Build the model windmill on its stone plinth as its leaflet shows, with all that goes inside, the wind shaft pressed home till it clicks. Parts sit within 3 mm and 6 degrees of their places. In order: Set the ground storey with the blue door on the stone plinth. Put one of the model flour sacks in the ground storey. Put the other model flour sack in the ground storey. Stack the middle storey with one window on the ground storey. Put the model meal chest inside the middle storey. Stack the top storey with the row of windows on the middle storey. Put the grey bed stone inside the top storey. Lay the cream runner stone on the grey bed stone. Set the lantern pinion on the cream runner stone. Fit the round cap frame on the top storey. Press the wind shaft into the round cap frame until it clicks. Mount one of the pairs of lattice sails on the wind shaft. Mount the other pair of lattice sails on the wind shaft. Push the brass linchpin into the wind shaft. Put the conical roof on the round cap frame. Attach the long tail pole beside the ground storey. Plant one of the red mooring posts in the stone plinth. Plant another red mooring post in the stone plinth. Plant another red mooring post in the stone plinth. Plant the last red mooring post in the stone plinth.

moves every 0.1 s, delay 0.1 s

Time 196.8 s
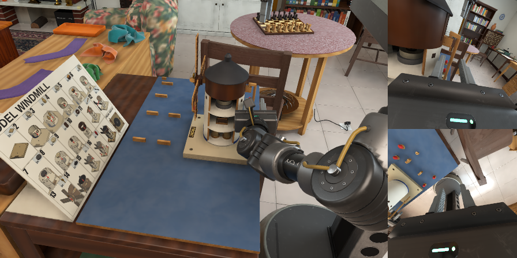C537 R567591536501600499555500584037e596498584 L546621442514500599599491486034e560583323

L514506479496498499500e509492481
L527511501492495498500e511500490
L535514527487492498500
L539516546483489497500
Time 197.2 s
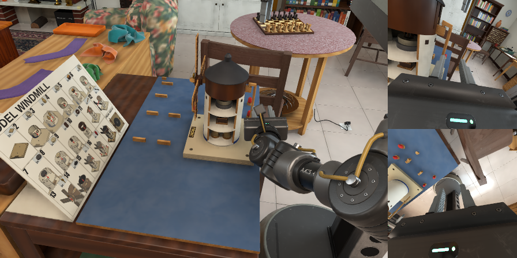C537 R567590536501600499555500584037e596498584 L555625441507510599599488494034e564583319

L537517552481487497500
L530517554479485497500
L521517556478484497500e513537556
L508518558478483497500e510535569
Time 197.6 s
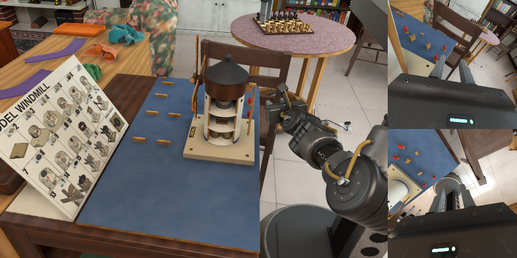C537 R567591536501600499555500584037e596498584 L567632462490537592598486517034e571597335

L498518559478483497500
L488518559479483497500
L480516558480484497500
L476515554482485498500
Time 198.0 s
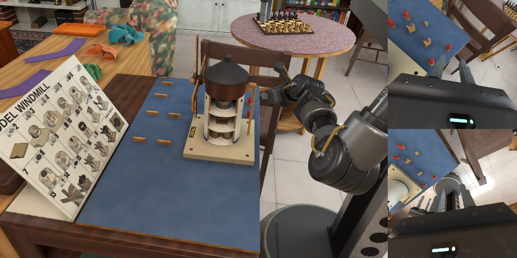C537 R567591536501600499555500584037e596498584 L564639486472561574590490542034e575606368

L476513549484486499500
L481514540488489500500
L485514532491492500500e498489551
L489513520494495500500e493489532
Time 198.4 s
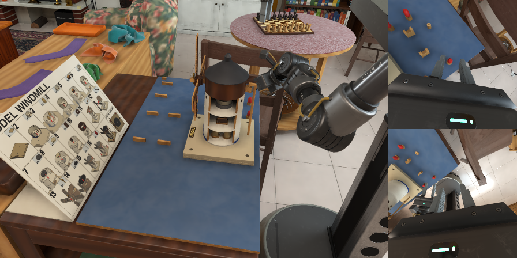C537 R567591536501600499555500584037e596498584 L557645504463573557583498556034e576604395

L493511509e492492516
L497508502499499500500e495496505
hold
hold
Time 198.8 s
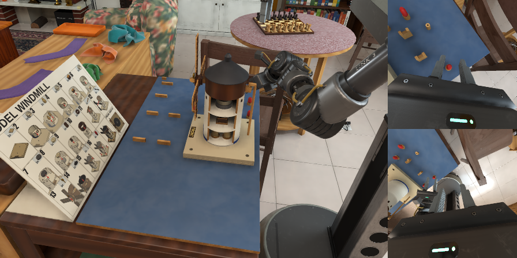C537 R567591536501600499555500584037e596499584 L555648506461574554581500558034e574602399

hold
hold
L500507498
L501514496
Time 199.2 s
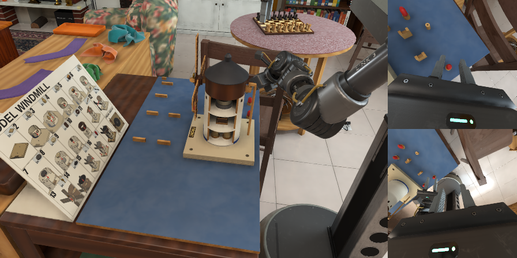C537 R567591536501600499555500584037e596499584 L555649506461574554581500558034e574602399

L501521496e499499499
L501523498e496497502
L500519500e496497503
L500512500
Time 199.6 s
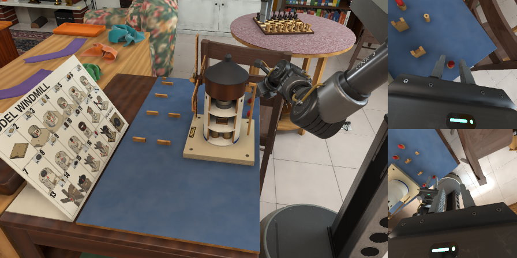C537 R567591536501600499555500584037e596498584 L556657505461574554581500558034e574601399

hold
hold
hold
L500500500
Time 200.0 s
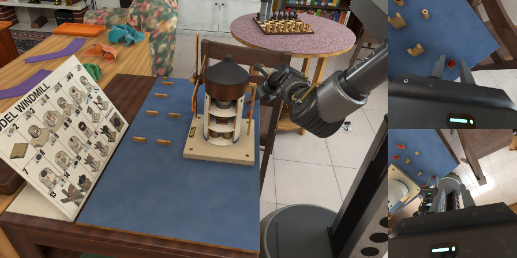C537 R567591536501600499555500584037e596498584 L556658505461574554581500558034e574601400

L500500500500500500466
hold
hold
hold
hold
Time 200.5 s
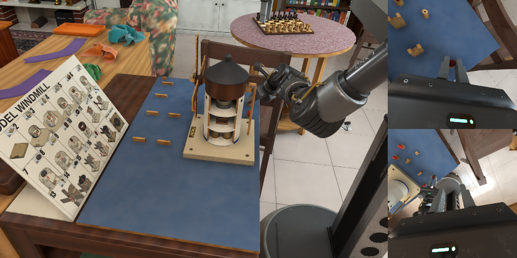C537 R567591536501600499555500584037e596498584 L556658505461574554581500558015e574601400

hold
L500498500
L500487499501500500500
L501475494502502499500
L506470476504504498500
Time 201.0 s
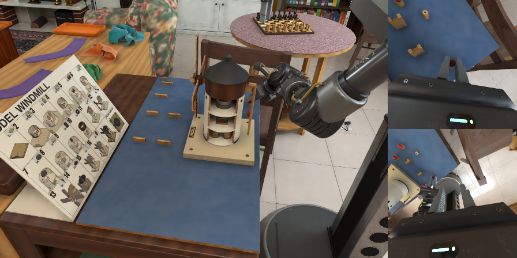C537 R567591536501600499555500584037e596498584 L556655505461574555581499558015e572602397

L510473456506507498500e489507441
L513477442507509497500e491506426
L514479438507510496500e495502423
L515481437504509496500e498497427
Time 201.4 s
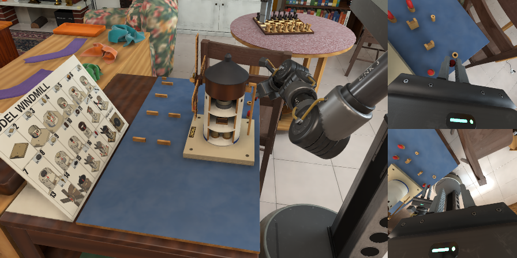C537 R567591536501600499555500584037e596499584 L559644488470571564587492549015e569604371

L515483437501507496500e497491433
L512484436499505497500e495485437
L507486435497504498500
L497488433497502501500
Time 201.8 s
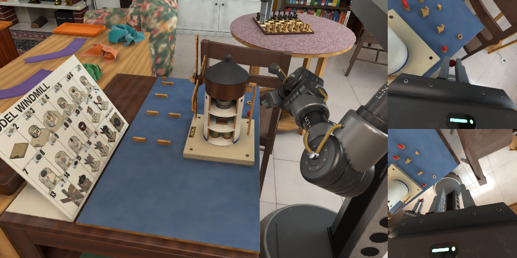C537 R567591536501600499555500584037e596499584 L564637462479571567590488542015e567599345

L487492435496500503500
L474497440496499504500
L461502447495498505500
L450508458496499504500e486468468
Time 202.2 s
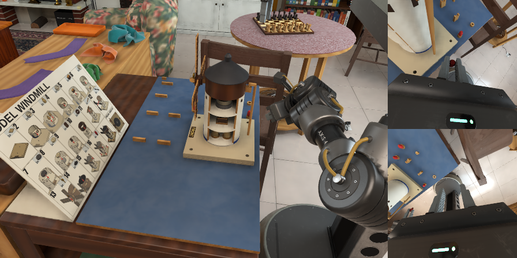C537 R567591536501600499555500584037e596499584 L558634440476573564591493542015e566590328

L443513468497500504500e482471480
L438516477498501502500e480477491
L437518483499502501500e481484500
L436518487500503500500e480488507
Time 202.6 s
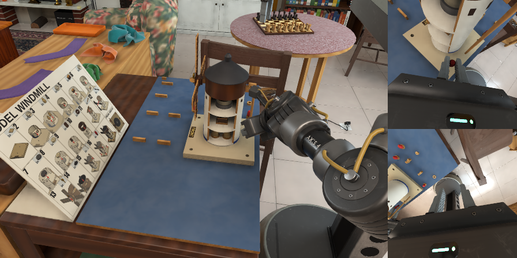C537 R567591536501600499555500584037e596498584 L536639426472575561591500542015e560579319

L438518491500503500500e479492514
L442517498500503500500e478496520
L449516505e478500526
L461513512499501501500
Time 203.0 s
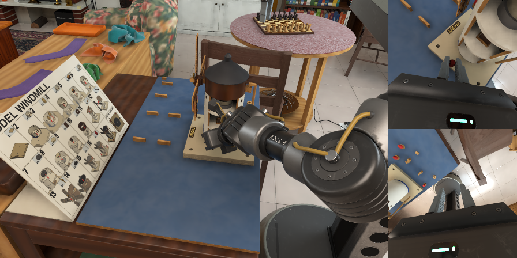C537 R567591536501600499555500584037e596498584 L511646423475574562592499538015e551576324

L473510517499501501500
L485506516
L493503511500500500500
L498501505
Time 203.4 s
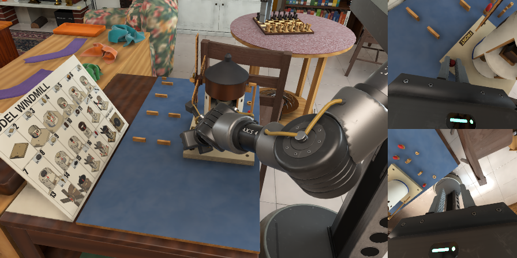C537 R567591536501600499555500584037e596498584 L499651429476575562593500536015e545577335

hold
hold
hold
hold
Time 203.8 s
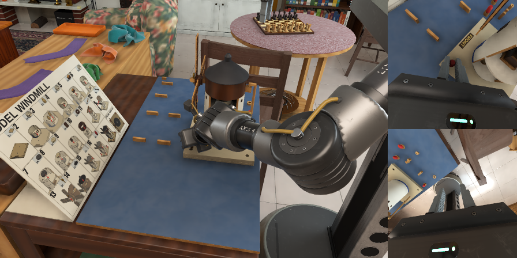C537 R567591536501600499555500584037e596499584 L498651430476575562593500537015e545577336

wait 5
L500501500
L499502500
L499504500
L499505500
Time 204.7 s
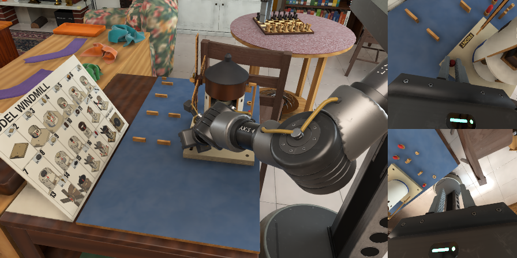C537 R567591536501600499555500584037e596499584 L498652430476575562593500537015e545578336

L500506500
L500506500
L500506500
L500508499
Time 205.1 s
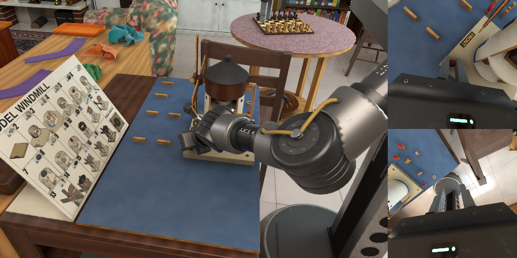C537 R567591536501600499555500584037e596498584 L498653431476574563593500536015e545579337

L501508498
L501508498
L501506498
hold
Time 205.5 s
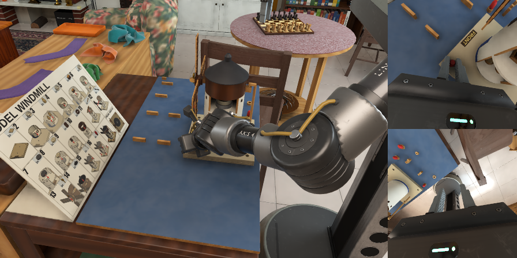C537 R567591536501600499555500584037e596499584 L498656431476574563593500537015e546580338

hold
hold
L500500500500500500500
hold
hold
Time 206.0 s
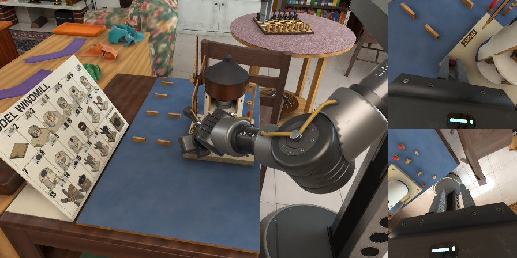C537 R567591536501600499555500584037e596499584 L498656431475574563593500537015e546580338

hold
L500500500500500500520
hold
hold
hold
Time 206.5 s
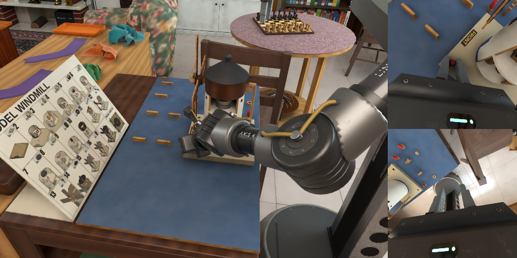C537 R567591536501600499555500584037e596499584 L498656431475574563593500537024e546580338

hold
hold
hold
R493498495499502500500 L502494494499500500500
R483496488497505500500 L506486486
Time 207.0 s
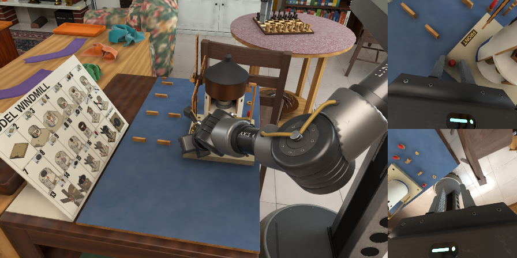C537 R566590536501600499555501583037e596498584 L498655430475574562593500537035e546579338

R468501477494510500500 L511475474495500498500
R457509468491515500500 L517467464489500495500
R449517463488518500500 L519460459484500493500
R447522464487521500500 L522459458481500491500
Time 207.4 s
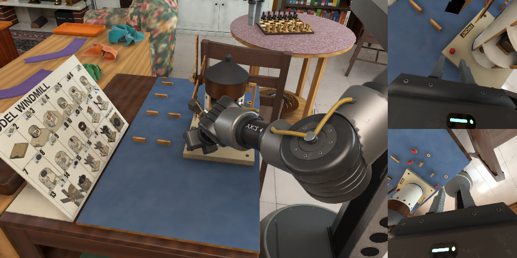C537 R553592526500599490567508574037e588499580 L503645419478581555593500537035e546573329

R449527465485522499500e473525486 L523458458478501490500
R452531466484523497500e475529485 L523458457476501490500e471451501
R455535468484524496500 L522457455476500490500e467440505
R457538469484524495500 L522457454477500490500e468431509
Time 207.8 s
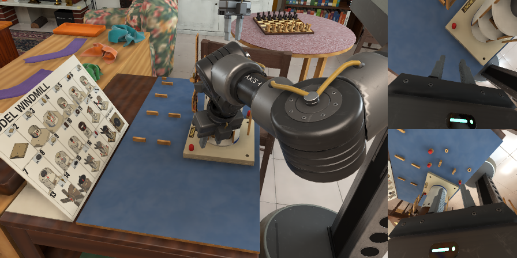C537 R530605511497595468588518543037e573512572 L513626400490596525593500537035e535551325

R459541470483523494500 L521460456480500491500e475430508
R461543472483522493500 L520465460483500492500e484438505
R464546473484521492500 L516475469488500494500e492455502
R464548473485520492500 L510485479493500496500e497471500
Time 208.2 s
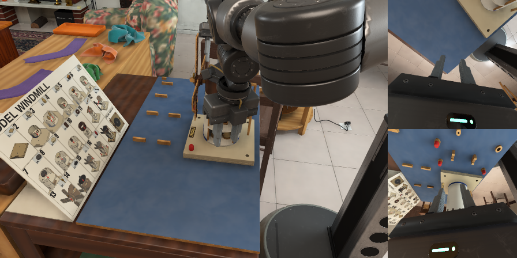C537 R514622500494586449598514511037e566531564 L520612385498600503593500537035e528527326

R468547475486518492500 L505494489496500498500
R473546477488515492500
R480541482490511494500 L501500499
R487534486493508496500
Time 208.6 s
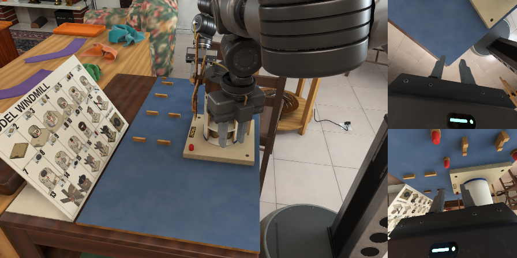C537 R504638492491578438599504491037e561546554 L521611382500600500593500537035e528524326

R494525492496505498500
R498516495498503499500
R499508499
hold
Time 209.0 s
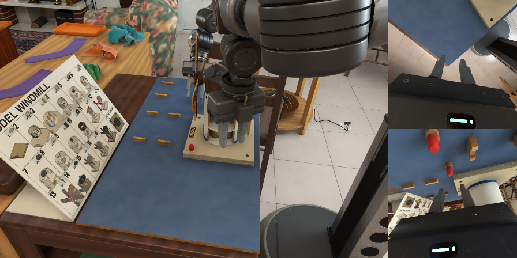C537 R501648489490574434599500484037e560557545 L521611382500600500593500537035e528524326

hold
R500500500
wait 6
R501507501
R502514501
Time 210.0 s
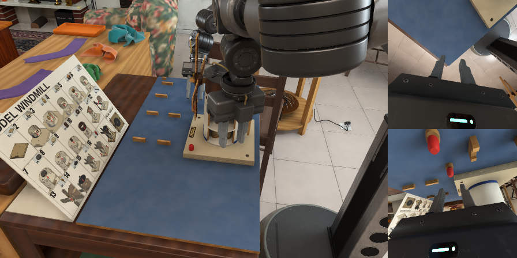C537 R501648489489574434599500484037e560557545 L521611382500600500593500537035e528524326

R503521501
R501522500
R501520500
R500512500
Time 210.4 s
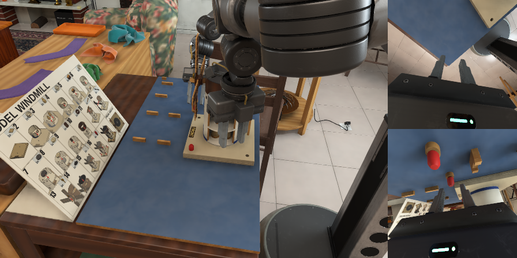C537 R502656489489574434599500484037e560563539 L521611382500600499593500537035e528524326

hold
R500501500
hold
hold
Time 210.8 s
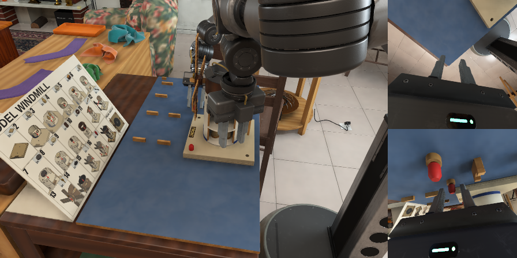C537 R502658489489574434599500484037e560564538 L521611382500600499593500537035e528524326

R500500500500500500463
hold
hold
hold
hold
